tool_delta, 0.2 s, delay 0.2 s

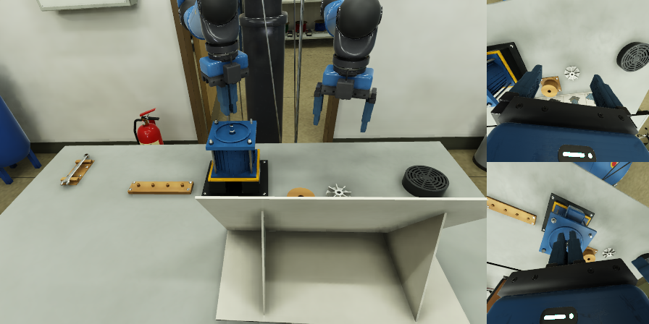R -55 325 612, 0 100 0, 87 0 50, 9. L 202 356 573, 0 100 0, 92 0 -38, 94. Camera 525, -4 63 78, 100 6 0

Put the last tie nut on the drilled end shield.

R486546502499500492498 L500500500
